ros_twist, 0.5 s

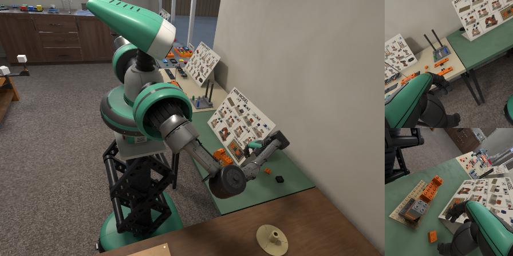R 471 -252 140, 13 -6 -99, -9 99 -7, 51, tips 15 14 124, 24 79 125, 6 79 125, -10 40 66, -22 39 59. L 114 503 143, 3 -17 -98, -100 2 -3, 50, tips 15 -14 124, 24 -79 125, 7 -79 125, -10 -40 66, -21 -39 59. Base. Camera -194 -785 884, 40 69 -60, 90 -42 11

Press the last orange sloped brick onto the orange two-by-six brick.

right_twist: {linear: {x: 0.038, y: -0.004, z: -0.043}, angular: {x: 0.01, y: -0.02, z: 0.65}}
right_gripper: {position: 0.051}
right_thumb: {thumb_x: 0.000, thumb_y: 0.000, thumb_z: 0.000}
right_index: {index_x: 0.000, index_y: 0.000, index_z: 0.000}
right_middle: {middle_x: 0.000, middle_y: 0.000, middle_z: 0.000}
right_ring: {ring_x: 0.000, ring_y: 0.000, ring_z: 0.000}
right_little: {little_x: 0.000, little_y: 0.000, little_z: 0.000}
left_twist: {linear: {x: 0.000, y: 0.000, z: 0.000}, angular: {x: 0.00, y: 0.00, z: 0.00}}
left_gripper: {position: 0.050}
left_thumb: {thumb_x: 0.000, thumb_y: 0.000, thumb_z: 0.000}
left_index: {index_x: 0.000, index_y: 0.000, index_z: 0.000}
left_middle: {middle_x: 0.000, middle_y: 0.000, middle_z: 0.000}
left_ring: {ring_x: 0.000, ring_y: 0.000, ring_z: 0.000}
left_little: {little_x: 0.000, little_y: 0.000, little_z: 0.000}
cmd_vel: {linear: {x: 0.000, y: 0.000}, angular: {z: 0.000}}
